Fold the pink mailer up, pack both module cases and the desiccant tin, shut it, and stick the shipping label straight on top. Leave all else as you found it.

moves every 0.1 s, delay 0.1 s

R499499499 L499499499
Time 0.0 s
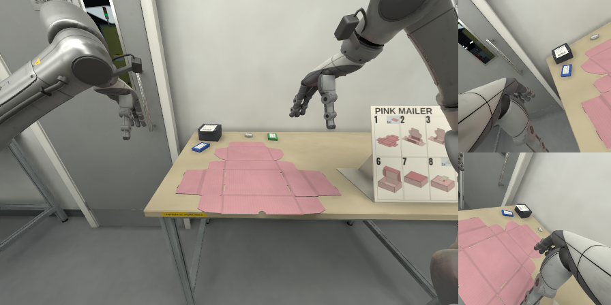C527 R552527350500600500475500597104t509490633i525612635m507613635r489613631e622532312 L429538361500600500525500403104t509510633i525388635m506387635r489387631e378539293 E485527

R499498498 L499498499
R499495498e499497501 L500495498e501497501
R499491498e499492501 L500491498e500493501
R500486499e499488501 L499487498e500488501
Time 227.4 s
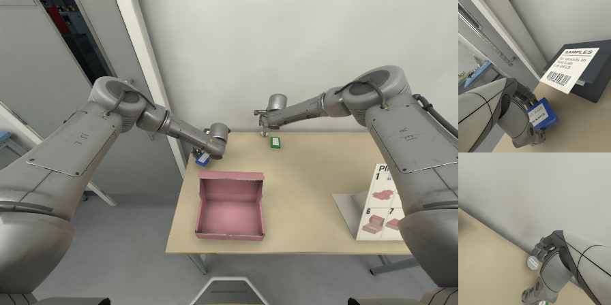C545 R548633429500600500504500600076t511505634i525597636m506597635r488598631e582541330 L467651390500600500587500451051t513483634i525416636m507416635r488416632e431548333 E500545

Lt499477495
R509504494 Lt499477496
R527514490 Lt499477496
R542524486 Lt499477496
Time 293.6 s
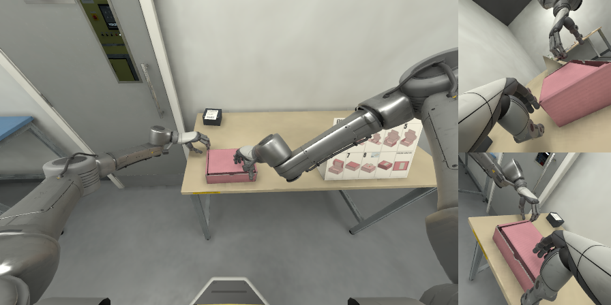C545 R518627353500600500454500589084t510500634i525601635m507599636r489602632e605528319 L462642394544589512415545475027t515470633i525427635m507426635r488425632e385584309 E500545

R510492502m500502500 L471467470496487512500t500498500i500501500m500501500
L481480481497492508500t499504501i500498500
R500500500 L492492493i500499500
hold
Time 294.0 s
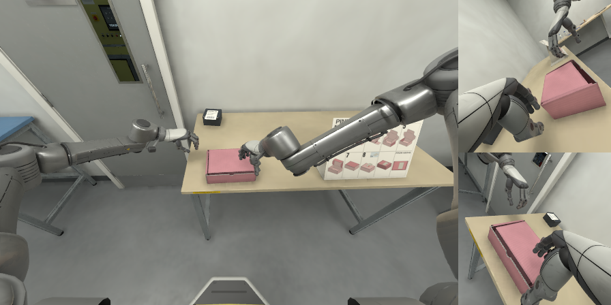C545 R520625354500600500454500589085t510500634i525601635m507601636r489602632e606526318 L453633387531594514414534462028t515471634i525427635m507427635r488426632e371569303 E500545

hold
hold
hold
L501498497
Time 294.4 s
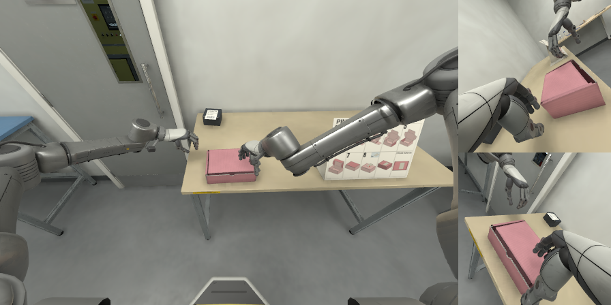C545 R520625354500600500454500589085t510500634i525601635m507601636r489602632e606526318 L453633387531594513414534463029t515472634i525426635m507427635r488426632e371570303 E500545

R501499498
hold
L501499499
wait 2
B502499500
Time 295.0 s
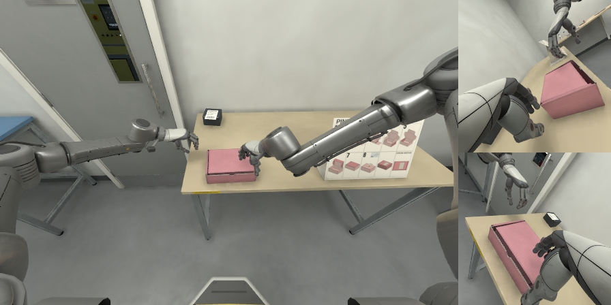C545 R520625354500600500454500589085t510500634i525601635m507601636r489602632e606526318 L453633386531594513414534463029t515472634i525426635m507427635r488426632e371569302 E500545

B510497502
B521494504
B532491506
B540488507
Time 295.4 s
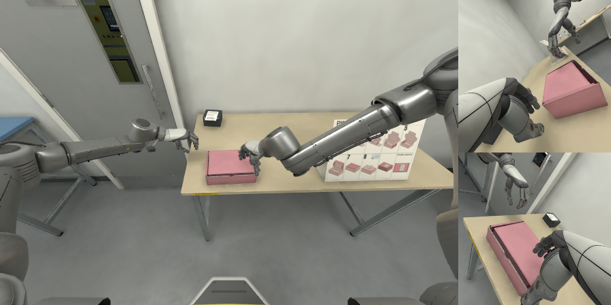C545 R520625355500600500454500589085t510500634i525601635m507601636r489602632e606526320 L453633387532594513414534463029t515472634i525426635m507427635r488426632e372570305 E500545

B545486508
B547486509
B545487509
L500497496 B541488508
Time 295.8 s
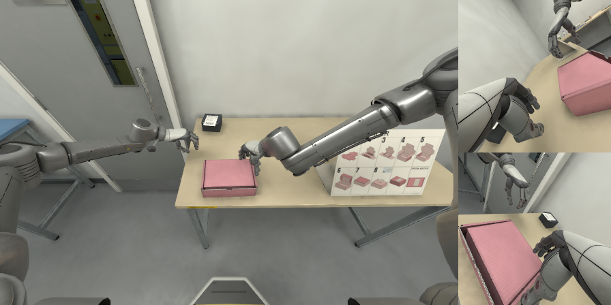C545 R520626354500600500454500589085t510500634i525601635m507601636r489602632e606526320 L453633386531594513414534463029t515472634i525426635m507427635r488426632e371569304 E500545

B533490506
B523493504
B511497502
hold
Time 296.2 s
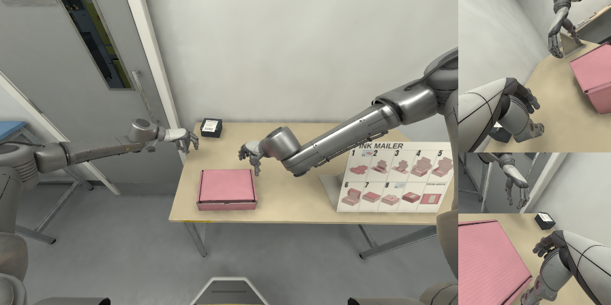C546 R520626353500600500454500589085t510500634i525601635m507601636r489602632e606526316 L453633385531594513414534463029t515472634i525426635m507427635r488426632e371569300 E500545

hold
hold
hold
hold
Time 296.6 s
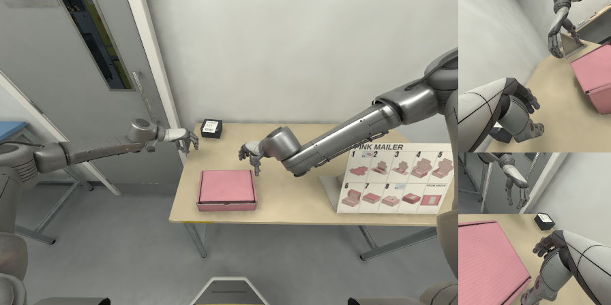C545 R520625354500600500454500589085t510500634i525601635m507601636r489602632e606526318 L453633387532594513414534463029t515472634i525426635m507427635r488426632e372569303 E500545

hold
hold
hold
hold
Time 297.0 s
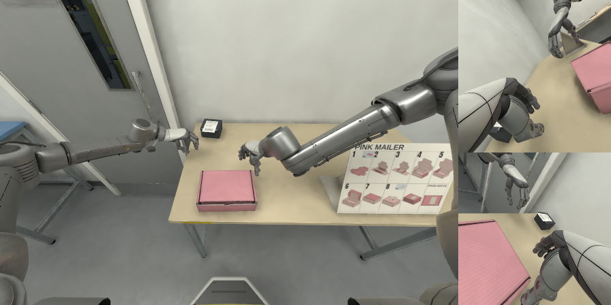C545 R520625354500600500454500589085t510500634i525601635m507601636r489602632e606526317 L453633386531594513414534463029t515472634i525426635m507427635r488426632e371569302 E500545

hold
L503502509503495495500
L506505519506489490500t500502500i500498500m500498500r500499500
L506507523508486488500r500498500
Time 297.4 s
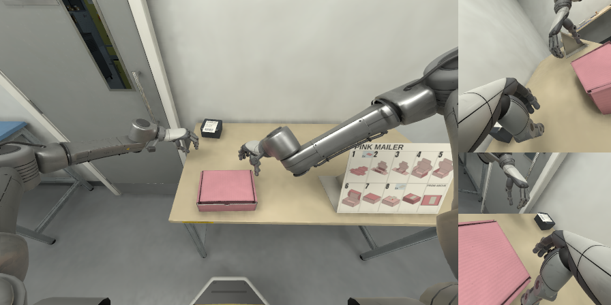C545 R520625354500600500454500589085t510500634i525601635m507601636r489602632e606526318 L454633389535592517417539460029t515472634i525426635m507427635r488426632e372575301 E500545

L506506523509486488500t500502500
L506506523509485487500
L506507523509485487500
L506508524509485487500
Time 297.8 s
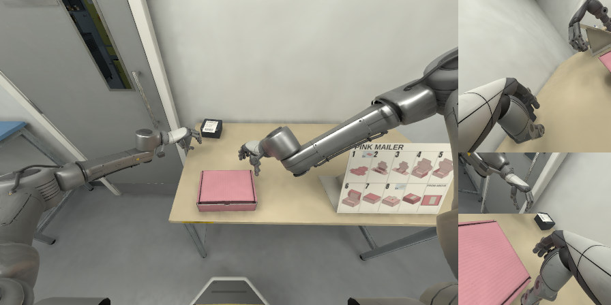C545 R520625354500600500454500589085t510500634i525601635m507601636r489602632e606526318 L457636401546581536437559450033t515474634i525424635m507425635r488424632e377595297 E500545

L506507524509485488500
L507507524509485488500
L507507524510485487500
L507508523509485487500
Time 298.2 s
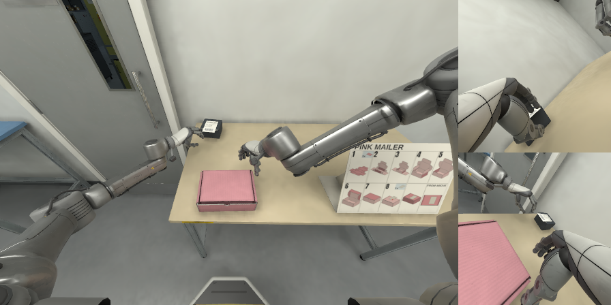C545 R520625354500600500454500589085t510500634i525601635m507601636r489602632e606526318 L459638411550569552455572447034t515474634i525424635m507425635r488424632e393617292 E500545

L507508523509485488500
L507508524509484488500
L507508522508485488500
L506506513505490492500
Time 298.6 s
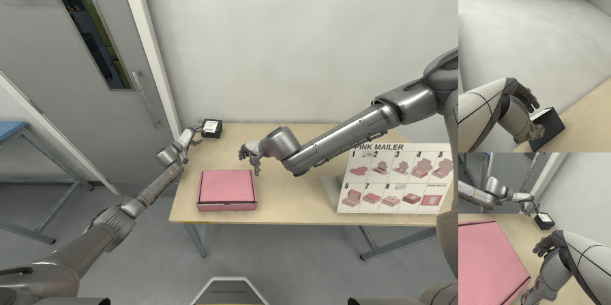C545 R520625354500600500454500589085t510500634i525601635m507601636r489602632e606526318 L462641422549551571483585451034t515474634i525424635m507425635r488424632e419631291 E500545

hold
hold
hold
hold
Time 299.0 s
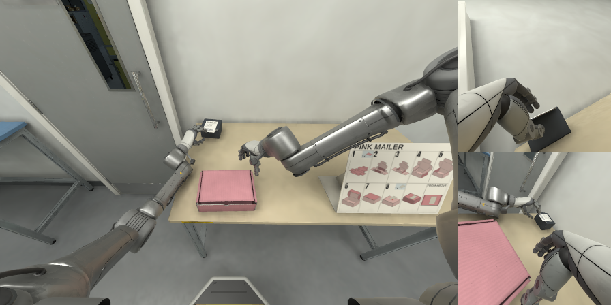C545 R520625354500600500454500589085t510500634i525601635m507601636r489602632e606526318 L462642424547548574487587452034t515474634i525424635m507425635r488424632e424632291 E500545

hold
L500499500
L499499501
hold
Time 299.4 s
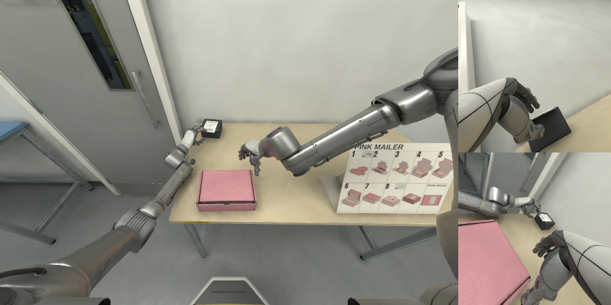C545 R520625354500600500454500589085t510500634i525601635m507601636r489602632e606526318 L462642424547548574487587452034t515474634i525424635m507425635r488424632e424632291 E500545

hold
hold
L506498509500501500500
L512498520
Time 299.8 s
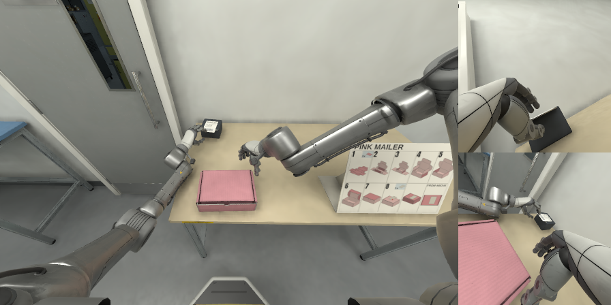C545 R520625354500600500454500589085t510500634i525601635m507601636r489602632e606526318 L464642427548548573487587452034t515474634i525424635m507425635r488424632e425631293 E500545

L516498526500501500500
L514499524
L509498515
hold
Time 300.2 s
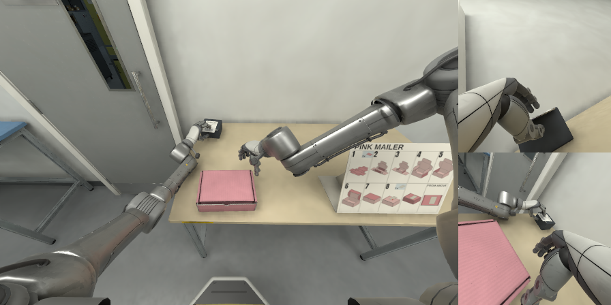C545 R520625354500600500454500589085t510500634i525601635m507601636r489602632e605526317 L468642435548548573486587452034t515474634i525424635m507425635r488424632e432622303 E500545

hold
Lt500498500i500502500m500501500r500502500
Lr500505500
Lt500495499i500502499
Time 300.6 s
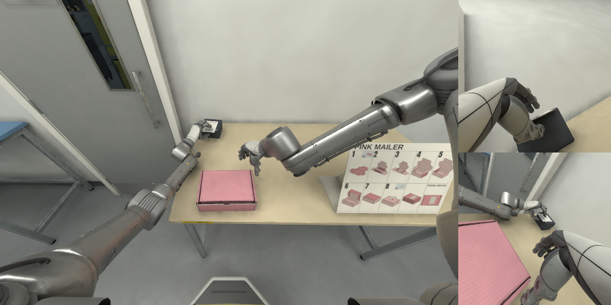C545 R520625354500600500454500589085t510500634i525601635m507601636r489602632e606526318 L468642435548548573486587452031t515473634i525426635m507425635r488426632e433622304 E500545

Lt500499500i500501500r500501500
Lr500501500
Lt500497500i500502500m500501500
Lt501492498i500505499m500502499
Lt500499500i500502500m500502500
